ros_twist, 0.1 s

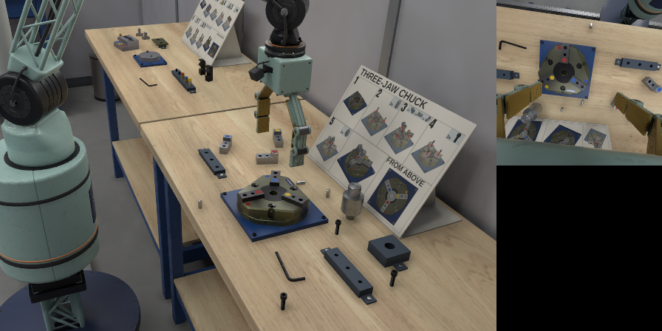R 566 -376 138, 0 0 -100, 0 100 0, 176. Base. Camera 53 -1352 717, 35 79 -50, 92 -39 3

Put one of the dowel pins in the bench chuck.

twist: {linear: {x: 0.001, y: -0.001, z: -0.025}, angular: {x: 0.00, y: 0.00, z: 0.00}}
gripper: {position: 0.176}
cmd_vel: {linear: {x: 0.000, y: 0.000}, angular: {z: 0.00}}
